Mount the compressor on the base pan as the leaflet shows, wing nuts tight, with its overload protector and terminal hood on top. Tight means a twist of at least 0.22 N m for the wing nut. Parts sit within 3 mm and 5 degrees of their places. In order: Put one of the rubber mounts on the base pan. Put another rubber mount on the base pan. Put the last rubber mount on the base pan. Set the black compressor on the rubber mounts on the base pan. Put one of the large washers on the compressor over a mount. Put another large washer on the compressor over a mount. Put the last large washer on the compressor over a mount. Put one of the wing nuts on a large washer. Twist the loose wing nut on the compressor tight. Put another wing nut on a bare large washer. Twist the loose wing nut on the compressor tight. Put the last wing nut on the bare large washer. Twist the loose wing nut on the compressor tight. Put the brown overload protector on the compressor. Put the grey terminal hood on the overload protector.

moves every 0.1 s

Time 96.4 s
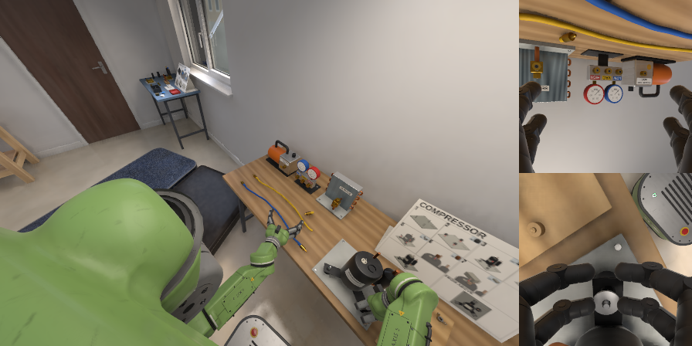C544 R595694273500600496400499491016t518484630i518516630m482518631r482482631e548637213 L526673354544531584411502546125t518571647i518429647m482429647r482571646e444640248

hold
Rr500515492
hold
R499502499m500483491
R500508499
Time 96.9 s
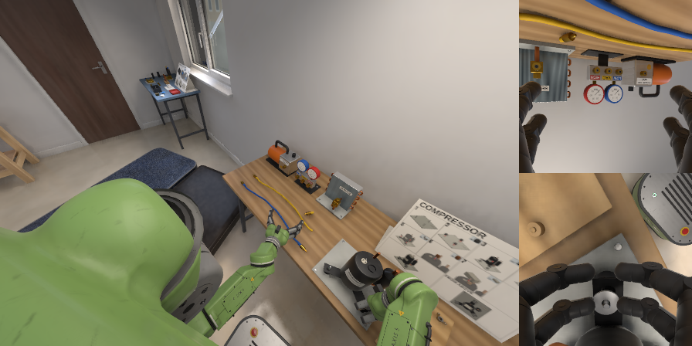C544 R595694273500600496400499491016t518484630i518516630m482518631r482482631e548637213 L526673353544531584411502546125t518571647i518429647m482429647r482571646e444640248

R500510500r500516491
hold
Rm500482490r500517491
hold
Rr500517490
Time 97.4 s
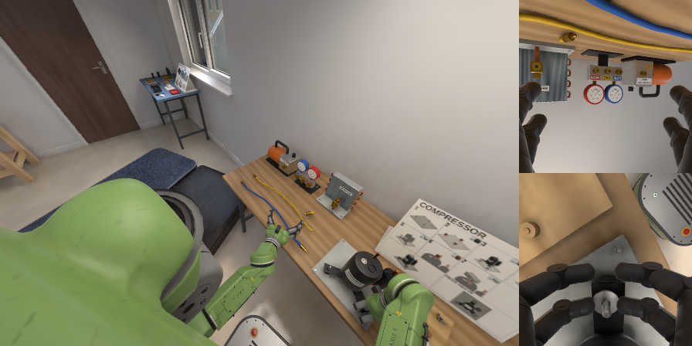C544 R595697273500600496400499491016t518484630i518516630m482518631r482482631e548637213 L526673353544531584411502546125t518571647i518429647m482429647r482571646e444640248

Rt500494500i500506500m500487491r500512491
Rt500490501i500510500m500492492r500507492
Rm500494491r500505492
R500500499t500495500m500495493r500504494
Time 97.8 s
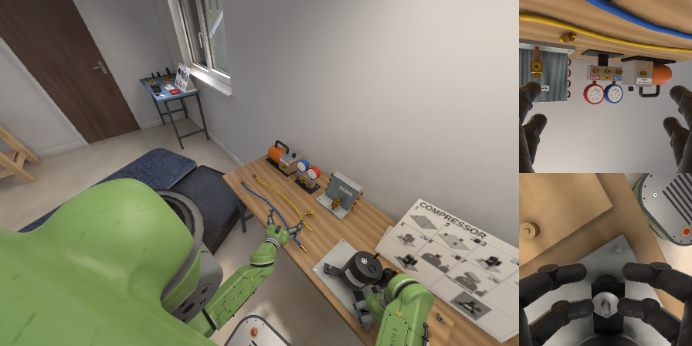C544 R595697273500600496400499491032t518475631i518524630m482518628r482481628e548637213 L526673354544531584411502546125t518571647i518429647m482429647r482571646e444640248

Rm500496495r500503496
Rm500497498r500502498
Rm500499499r500501499
Rm500500499r500500501
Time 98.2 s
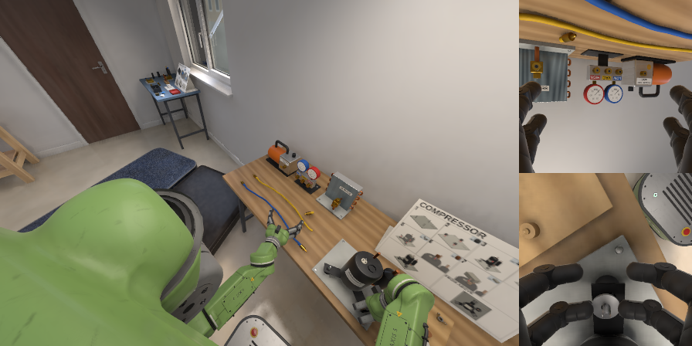C544 R595697273500600496400499491036t518474631i518526630m482519626r482481626e548638213 L526673353544531584411502546125t518571647i518429647m482429647r482571646e444640248

Rm500501501r500499501
Rm500502502r500497502
Rm500504503r500495503
Rm500505503r500495503
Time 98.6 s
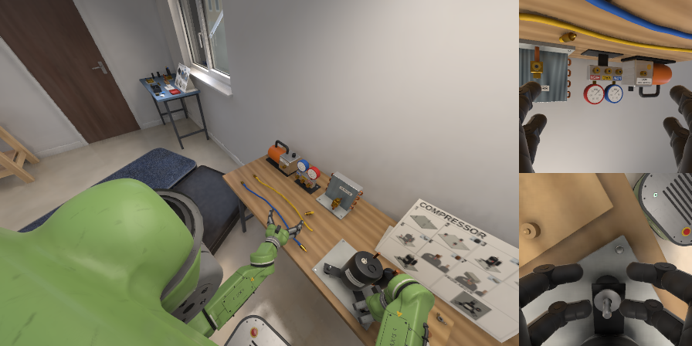C544 R595697273500600496400499491036t518474631i518526630m482520628r482479628e548637213 L526673354544531584411502546125t518571647i518429647m482429647r482571646e444640248

Rm500505502r500496502
Rm500503502
Rm500502501
R499495499
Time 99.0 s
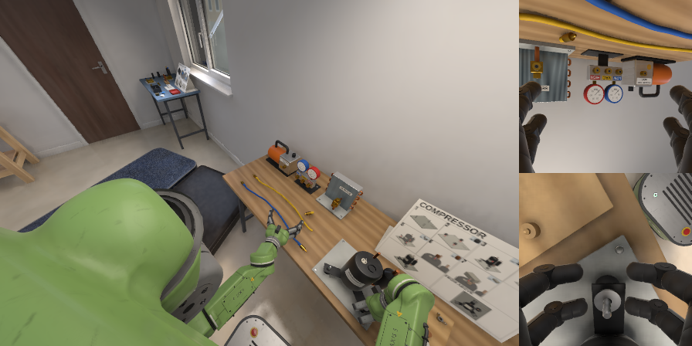C544 R595697273500600496400499491036t518474631i518526630m482525631r482475630e548637213 L526673354544531584411502546125t518571647i518429647m482429647r482571646e444640248

R499486499
R502480498500505500500
R507480494501517500500
R512485490501529500500
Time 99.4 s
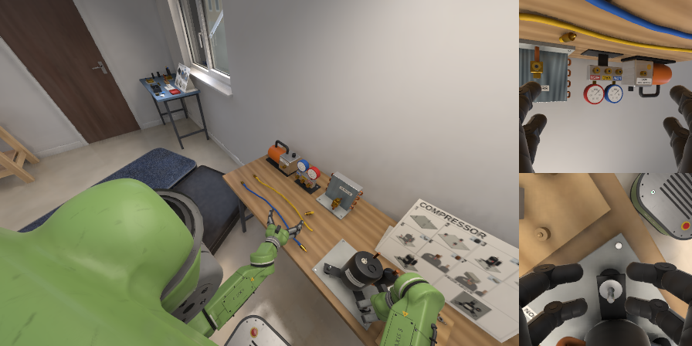C544 R597690272499600497400499502036t518474631i518526630m482526631r482475630e548636213 L526673353544531584411502546125t518571647i518429647m482429647r482571646e444640248

R517493489501538500500
R519499490501543500500
R518503491501545500500
R518504494501544500500
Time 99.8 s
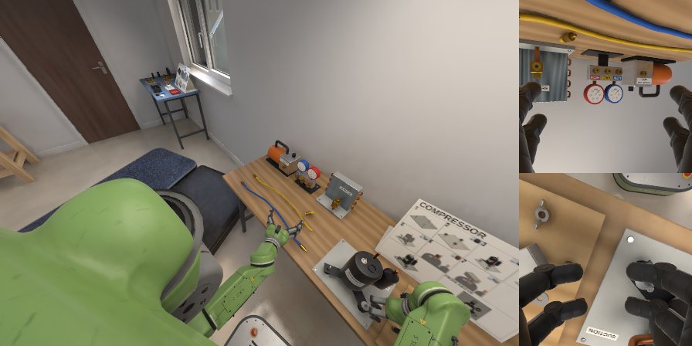C544 R604689267498600500420499559036t518474631i518526630m482526631r482475630e550638214 L526673354544531584411502546125t518571647i518429647m482429647r482571646e444640248

R519505495501544501500
R519505496501544501500
R519504498501544501500
R520503500501544501500
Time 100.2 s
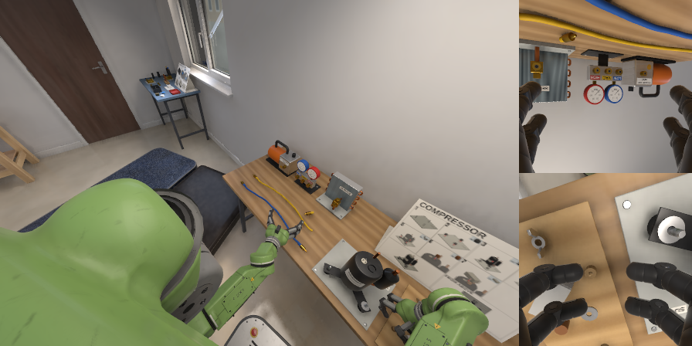C544 R612691266497600503473497596036t518474631i518526630m482526631r482475630e554640217 L526673353544531584411502546125t518571647i518429647m482429647r482571646e444640248

R520503500501545501500
R520503501501545501500
R519504502501544502500
R519505504501544502500
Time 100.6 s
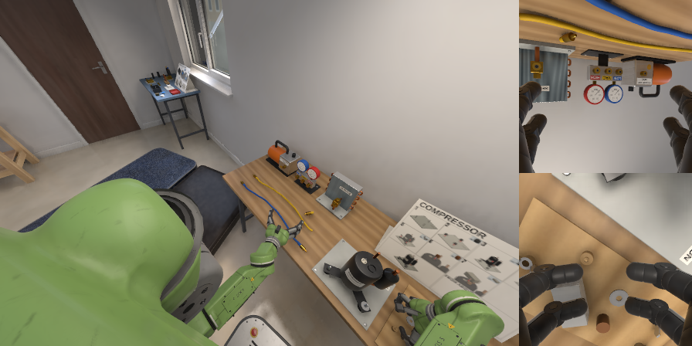C544 R620693267497600506539496592036t518474631i518526630m482526631r482475630e560640220 L526673353544531584411502546125t518571647i518429647m482429647r482571646e444640248

R519506506501545502500
R518506507501542502500
R516507507500538502500
R512508507500532502500
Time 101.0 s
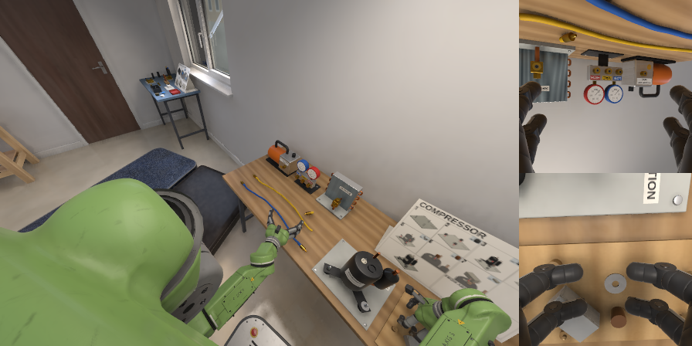C544 R627696270498600507582498557036t518474631i518526630m482526631r482475630e567640224 L526673353544531584411502546125t518571647i518429647m482429647r482571646e444640247

R508508507501523501500
R505506505501513500500
R502503502501506500500
hold
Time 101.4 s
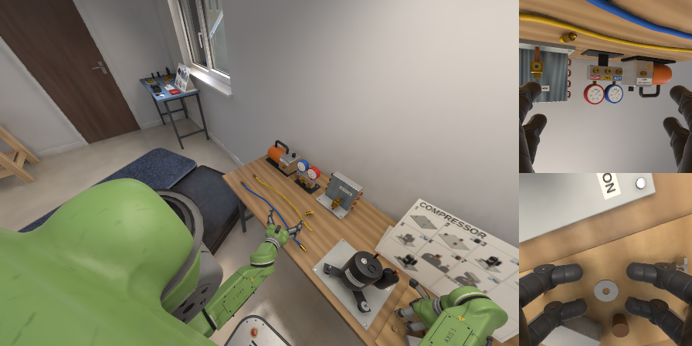C544 R630699272498600508595500530036t518474631i518526630m482526631r482475630e569640225 L526673353544531584411502546125t518571647i518429647m482429647r482571646e444640247

hold
hold
hold
R499507499
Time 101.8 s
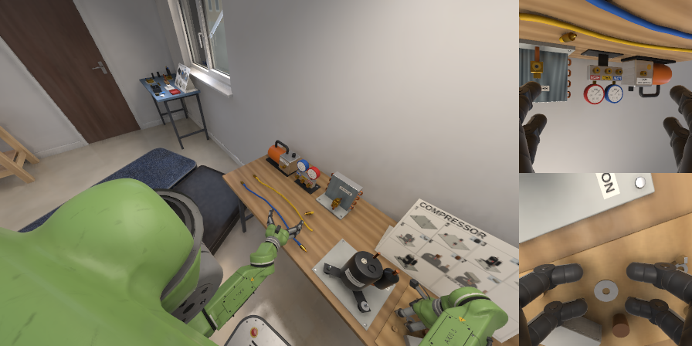C544 R631699273498600509596499530036t518474631i518526630m482526631r482475630e569640225 L526673353544531584411502546125t518571647i518429647m482429647r482571646e444640247

R499514499
R500514499
R500511499
R500506499
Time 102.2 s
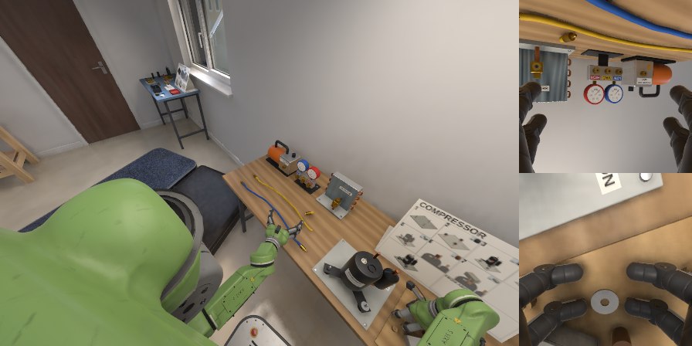C544 R631705273498600509595499530036t518474631i518526630m482525629r482475629e569640225 L526673353544531584411502546125t518571647i518429647m482429647r482571646e444640247

hold
R498503499r500500501
Rr500499502
Rt500504500i500498501m500499502r500501502
Rt500506500i500492500m500493501r500507501
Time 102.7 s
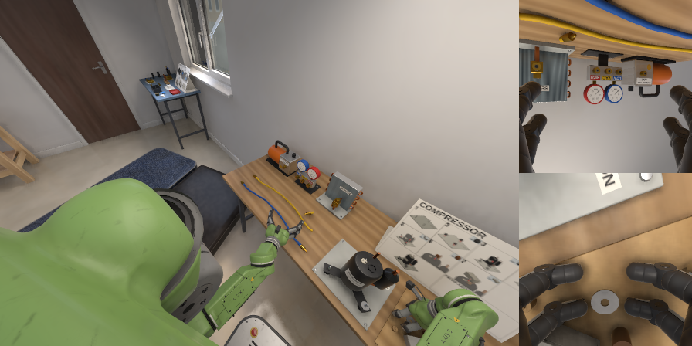C544 R631705273498600509595499530035t518474631i518526630m482525629r482475629e570640225 L526673354544531584411502546125t518571647i518429647m482429647r482571646e445640248

Ri500495500m500491501r500509501
Rt500503500i500495500m500496501r500504501
Rt500502500i500495500m500496501r500504501
Rt500502500m500501501r500499501
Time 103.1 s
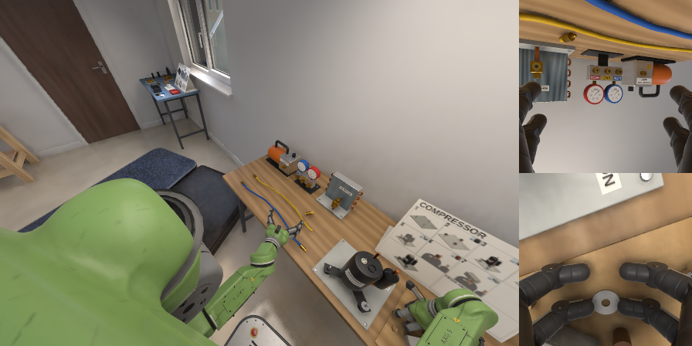C544 R631705273498600509595499530023t518480631i518519631m482519629r482481629e570640225 L526673354544531584411502546125t518571647i518429647m482429647r482571646e445640248

Rt500503500
Rt500499500i500499500m500500501r500500501
Rt500502498i500494497m500494498r500506498
Rt500506496i500488493m500488495r500512495
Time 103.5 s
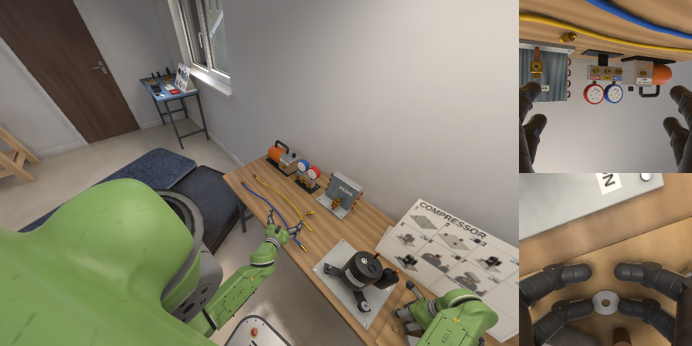C544 R631705273498600509595499530016t518482630i518514629m482518629r482481629e570640225 L526673354544531584411502546125t518571647i518429647m482429647r482571646e444640248

Rt500511494i500483490m500482491r500518491
R499502499500499500500t500508496i500489494r500517492
R498501498t500503499i500496499m500484493r500516493
R497493498t500494505i500513508m500498502r500503502
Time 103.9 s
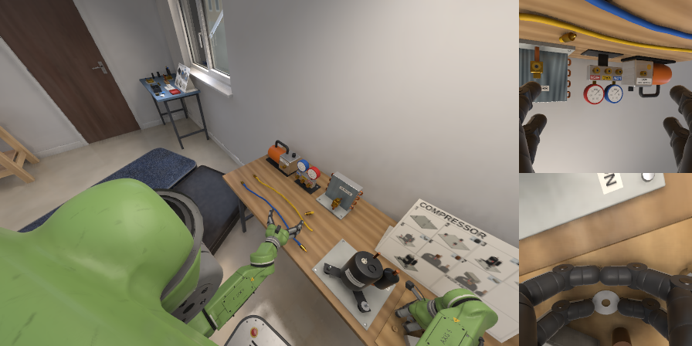C544 R631704272498600508595499530000t518489626i518503624m482518630r482482630e569640225 L526673353544531584411502546125t518571647i518429647m482429647r482571646e444640247

R493484496500499500500i500513507m500497501
R483473492500494500500r500503500
R471467488500490500500m500496500r500504500
R460469486500487499500m500496499r500504499
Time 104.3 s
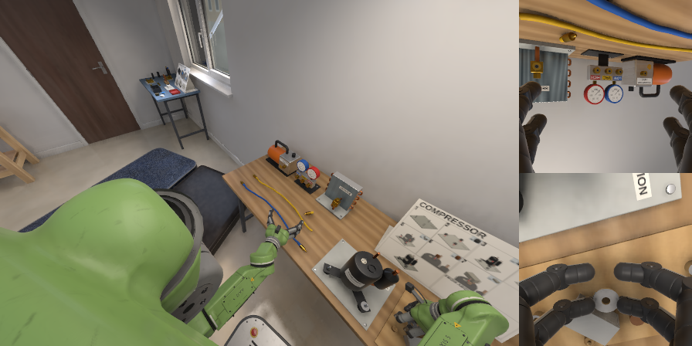C544 R622693269499600509592498540016t518484631i518515630m482518632r482482632e563641221 L526673353544531584411502546125t518571647i518429647m482429647r482571646e444640247

R453473487500484499500
R449477490499482500500m500495498r500504498
R447481494499481500500r500505497
R443485497499480500500m500495497
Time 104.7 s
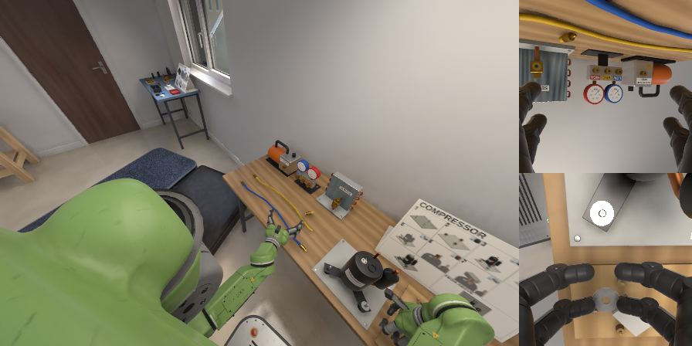C544 R600684265499600508578496563016t518483631i518516630m482518632r482482632e549642213 L526673354544531584411502546125t518571647i518429647m482429647r482571646e444640248

R440487501499479500500m500494497
R441491508499480500500r500506497
R442495515499480500500m500494496r500506496e491495485
R448500523499482500500m500493496r500507496e500497495
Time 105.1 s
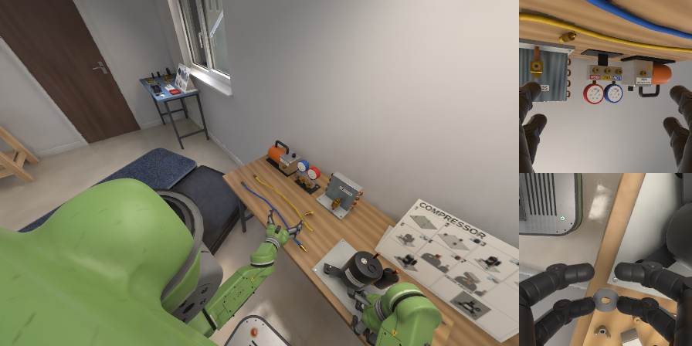C544 R576681269499600506556496583016t518483631i518516630m482518632r482482632e541641204 L527673354544531584411502546125t518571647i518429647m482429647r482571646e445640248

R455505531499485500500e506501508
R463509541499489501500r500507496e510504523
R472511549499494501500m500492496r500508496e511503536
R484511555499499501500
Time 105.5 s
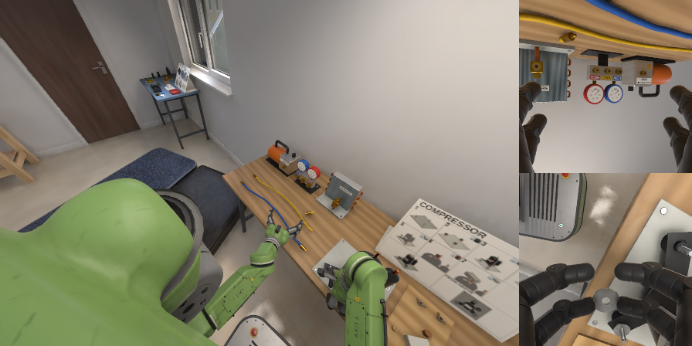C544 R562684288499600503544498590016t518483631i518516630m482518632r482482631e544641213 L526672354544531584411502546125t518571647i518429647m482429647r482571646e444639248

R494510557500503501500m500492495r500509495
R503508552501506501500m500491495
R508507544501508501500
R509507531501508500500
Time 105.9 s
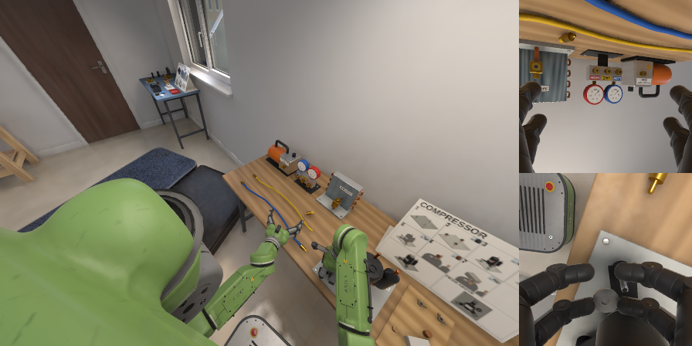C544 R563688308498600502553500585016t518483631i518516630m482518631r482482631e548639233 L526672353544531584411502546125t518571647i518429647m482429647r482571646e444639247

R507506520501507500500m500490495r500510495
R504503509m500490494
Rm500489494r500510494
Rr500511494
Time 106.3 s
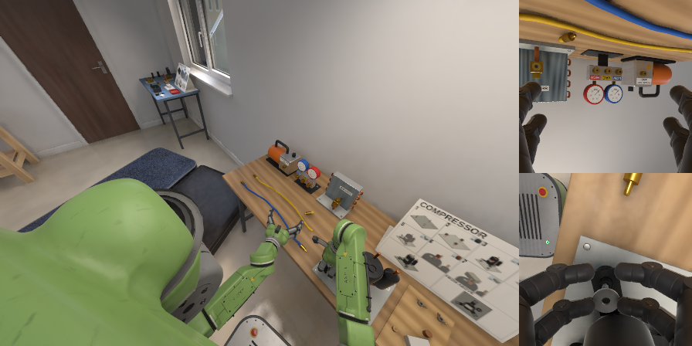C544 R565690312498600502556500583016t518483631i518516630m482518631r482482631e550638238 L526672353544531584411502546125t518571647i518429647m482429647r482571646e444639247

hold
R500500500m500488494
Rr500512494
R500501498
R500503496m500487493
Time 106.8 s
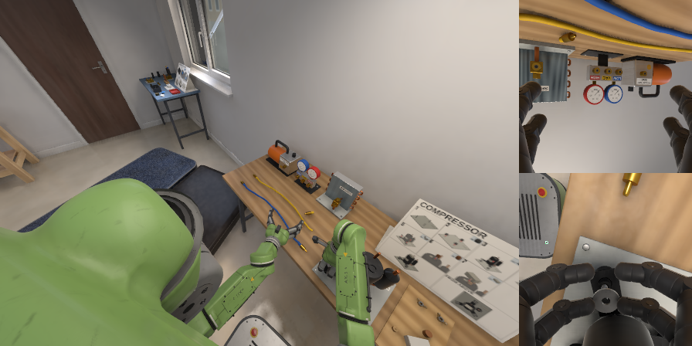C544 R565690312498600502556499583016t518483631i518516630m482518631r482482631e550638238 L526672353544531584411502546125t518571647i518429647m482429647r482571646e444639247

R500504497r500513493
R500503499
Rm500486493r500514493
R501501499
